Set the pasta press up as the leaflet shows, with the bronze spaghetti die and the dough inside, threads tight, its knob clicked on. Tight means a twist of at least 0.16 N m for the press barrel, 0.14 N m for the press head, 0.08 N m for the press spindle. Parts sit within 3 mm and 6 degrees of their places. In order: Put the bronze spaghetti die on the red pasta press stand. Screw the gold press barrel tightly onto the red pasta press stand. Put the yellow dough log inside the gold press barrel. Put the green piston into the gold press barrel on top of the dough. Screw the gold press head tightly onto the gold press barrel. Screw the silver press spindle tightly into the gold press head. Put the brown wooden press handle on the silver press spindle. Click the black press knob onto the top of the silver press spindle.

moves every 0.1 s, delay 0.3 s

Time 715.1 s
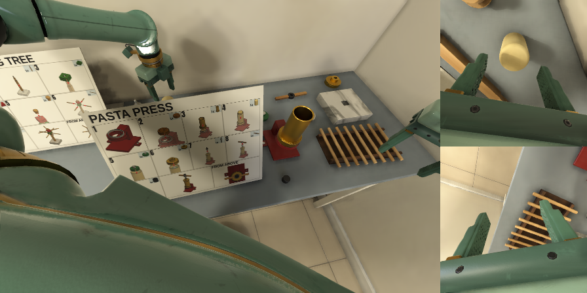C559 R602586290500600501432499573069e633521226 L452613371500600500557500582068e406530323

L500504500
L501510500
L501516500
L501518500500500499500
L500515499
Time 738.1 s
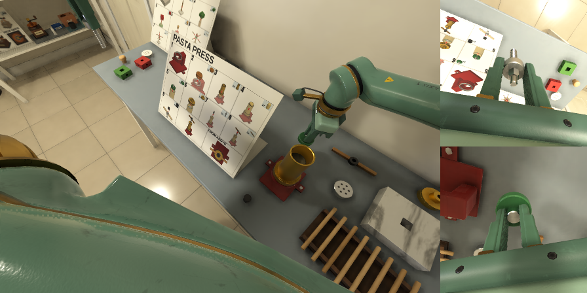C559 R572615325501600501529499596017e608542266 L425553366500600500419500558027e389521307

R485453479e505476493
R485456480e504478493
R486462481e502481495
R487470482e501485496
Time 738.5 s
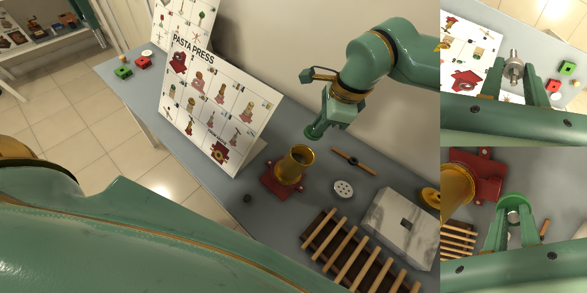C559 R567596318501600501529498596017e613530262 L425553366500600500419500558027e389521307

R488481484e501491497
R490490486e501496498
R491497487500500501500e501497498
R491500488e502500498
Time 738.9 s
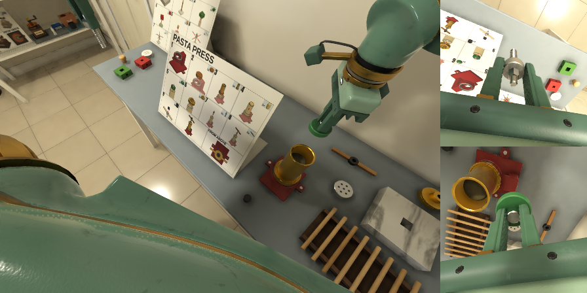C559 R561579309501600501529498596017e614522260 L425553366500600500419500558027e389521307

R488505483
R484509478
R486511481
R490511486
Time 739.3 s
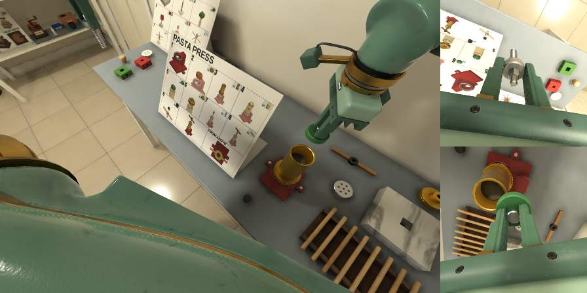C559 R556578303501600501529499596017e614521259 L425553366500600500419500558027e389521307

R495507492
hold
R500500500
hold
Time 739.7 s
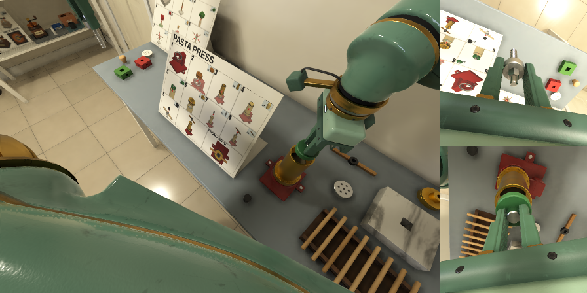C559 R551582296501600501529499596017e614524260 L425553366500600500419500558027e389521307

hold
hold
hold
R500499500
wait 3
R500501500
R500503501
R500504500
R500504499
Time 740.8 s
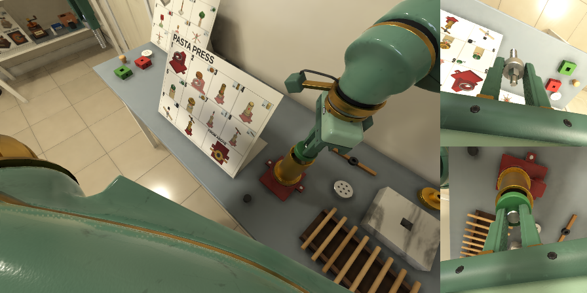C559 R551583296501600501529499596017e614525260 L425553366500600500419500558027e389521307

R500504499
R500504500
R500505500
R500505499
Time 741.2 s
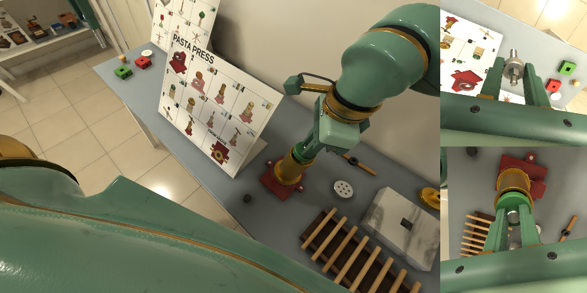C559 R551585296501600501529499596017e614526260 L425553366500600500419500558027e389521307

R500504499
R500506500
R500505500
R500504499
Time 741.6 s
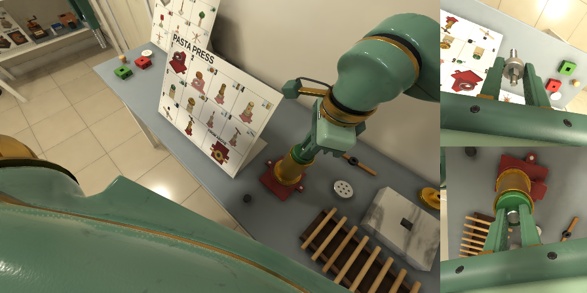C559 R551587296501600501529499596017e614527260 L425553366500600500419500558027e389521307

R500504499
R500504499
R500505500
R500505500
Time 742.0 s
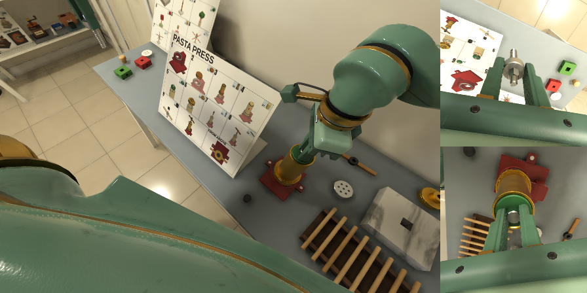C559 R551589296501600501529499596017e614528261 L425553366500600500419500558027e389521307

R500504500
R500504500
R500504500
hold
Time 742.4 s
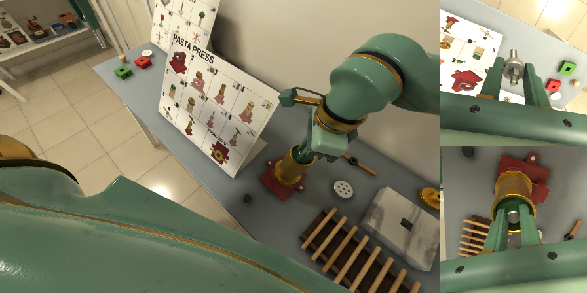C559 R551591296500600501529499596017e614530261 L425553366500600500419500558027e389521307

R500501499
R499500499500500500515
R500500500500500500506
R500499500
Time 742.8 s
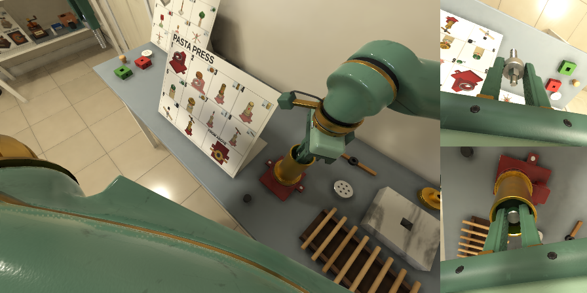C559 R551593296501600501529499596017e614531261 L425553366500600500419500558027e389521307

hold
hold
hold
hold
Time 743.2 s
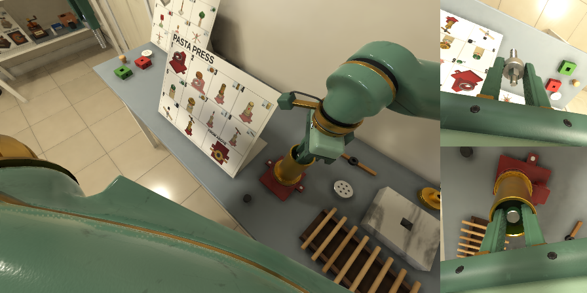C559 R551594296501600501529499596023e614531261 L425553366500600500419500558027e389521307

hold
R500491499
R501481499
R504475500
R507475502500499500529
R512482504
R515490505499499500500
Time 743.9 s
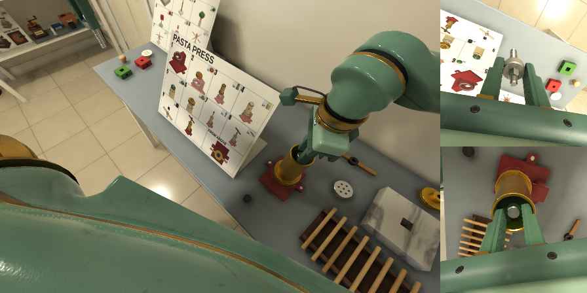C559 R551589296501600501529499596023e614528260 L425553366500600500419500558027e389521307

R514496505499498500500
R514498505500498500500
R522501508501497499500
R531505510500496499500
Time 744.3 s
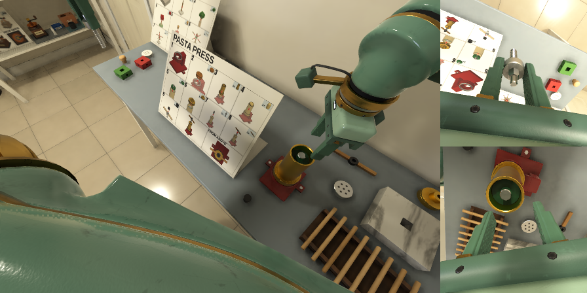C559 R556582298500600501528499596052e616523257 L425553366500600500419500558027e389521307

R541511511500495500500
R548516511500495500500
R550518509500494500500
R550518506501493500500
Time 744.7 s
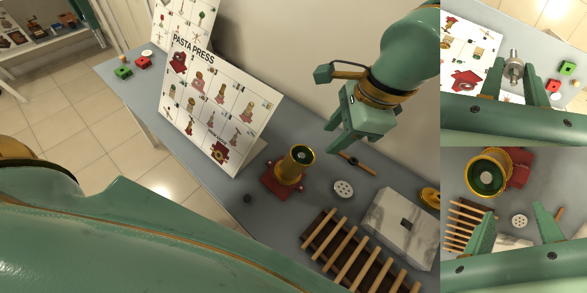C559 R566582302501600501523499597052e620523253 L425553366500600500419500558027e389521307

R551519504501494499500
R551519501500494499500
R544517499500494500500
R536513498500495500500
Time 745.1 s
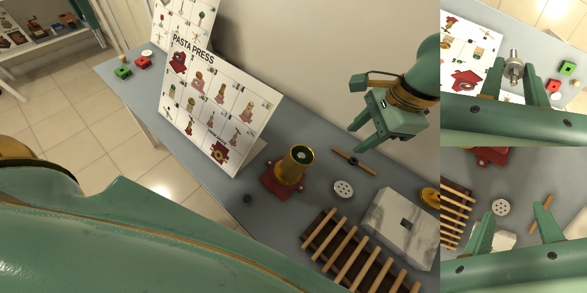C559 R587590306500600501514499599052e626526245 L425553366500600500419500558027e389521307

R525509498500497499500
R516506498
R514505497501498499500
R518506496501497500500
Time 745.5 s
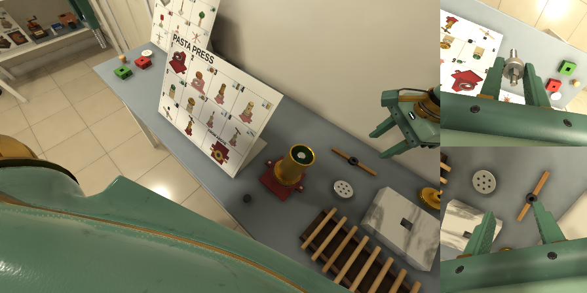C559 R607598306500600500505500600052e629529239 L425553366500600500419500558027e389521307

R529511494500497500500
R538516491500496500500
R544518487500494500500
R547518484500493500500
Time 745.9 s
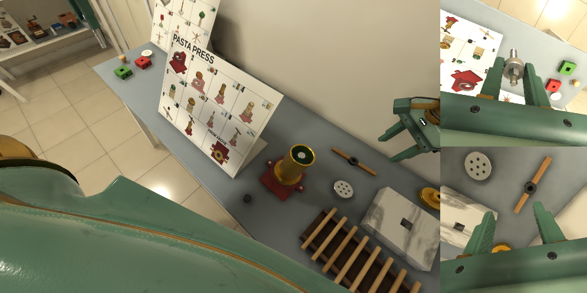C559 R615601305500600501502499600052e630531236 L425553366500600500419500558027e389521307

R548518482500494499500
R547518479500494499500
R546518477501494500500
R545518475501494500500
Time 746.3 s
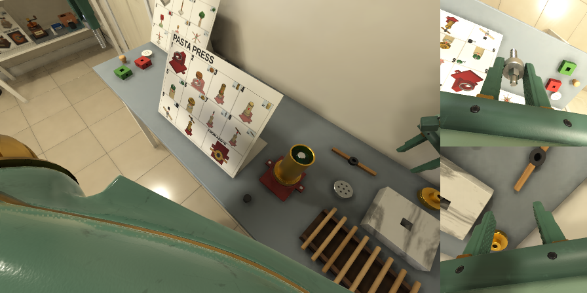C559 R634608300500600501493499600052e632534230 L425553366500600500419500558027e389521307

R541517475500494499500
R535516477500495499500
R525514483500497499500
R516512488500498499500
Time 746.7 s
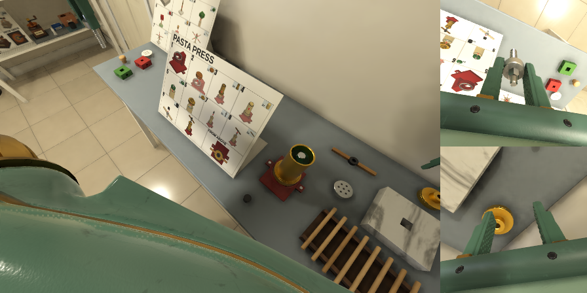C559 R654617290499600501484499599052e634538225 L425553366500600500419500558027e389521307

R508506494
R502501498
R500499500500500500500
hold
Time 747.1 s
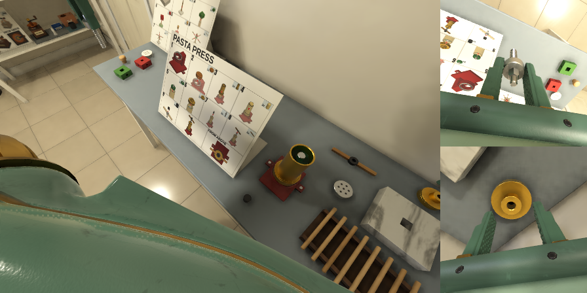C559 R665623283500600501479499598052e634542223 L425553366500600500419500558027e389521307

hold
R498508499
R497517499
R498519500
R500517500
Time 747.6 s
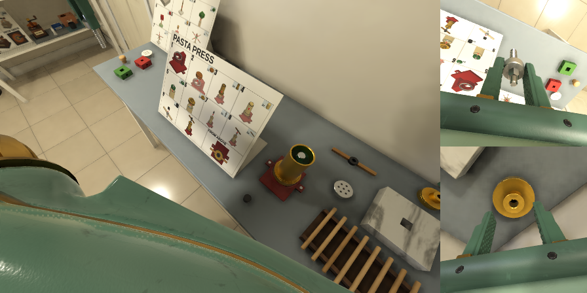C559 R667624282500600501478499598052e634542223 L425553366500600500419500558027e389521307

R500510499
hold
hold
hold
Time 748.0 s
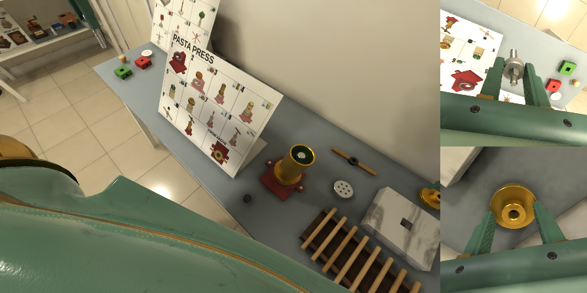C559 R666631282500600501478499598052e633546225 L425553366500600500419500558027e389521307

R500499500500500500460
R500500500500500500460
R500500499500500500460
R500500499500500500490
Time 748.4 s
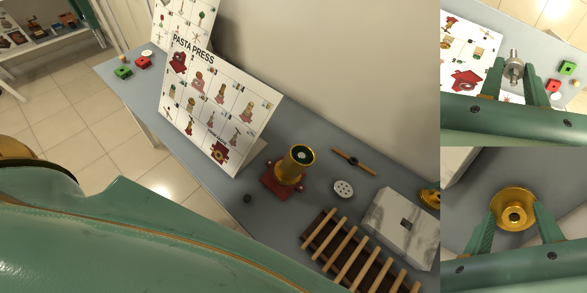C559 R666632282500600501478499598052e633547225 L425553366500600500419500558027e389521307

R500500499500500500490
R500500499500500500490
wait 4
R500491499
R500482500
R498475502
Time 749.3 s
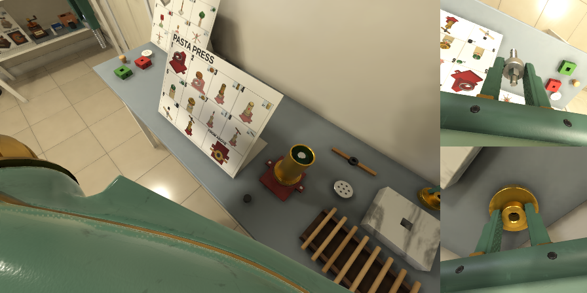C559 R666632282500600501478499598031e633546225 L425553366500600500419500558027e389521307

R496472504500498500500
R493472509500496500500
R489474515500495500500
R481477524500491500500
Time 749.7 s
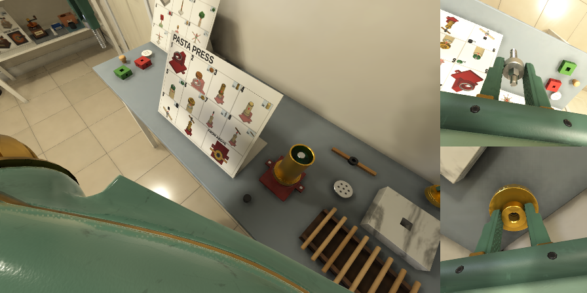C559 R666624282500600501478499597031e634543223 L425553366500600500419500558027e389521307

R474480532500488500500
R469482536500486500500
R466483537500485500500
R464483535500484500500
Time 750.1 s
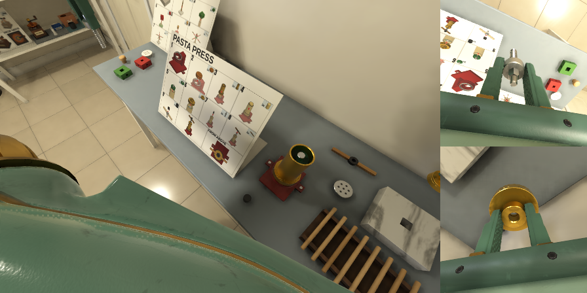C559 R661615289500600501469499595031e634538225 L425553366500600500419500558027e389521307

R463482533500483500500
R461482529500483500500
R460482527501483500500
R458482523501482501500
